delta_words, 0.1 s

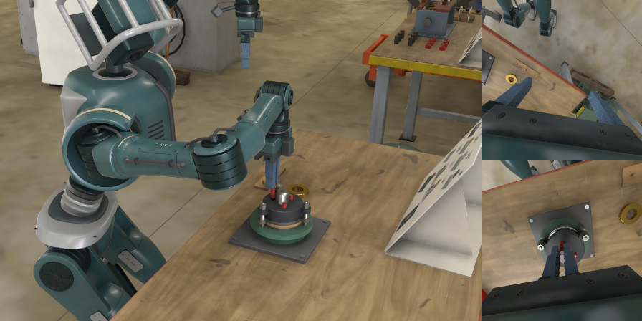R 85 686 1301, 0 100 0, 42 0 91, 10. L 24 528 1747, 0 100 0, 4 0 100, 110. Base. Camera 822, 1 44 90, 100 -2 0

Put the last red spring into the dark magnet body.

R right 1 down 4 away 1 close 10 L right 0
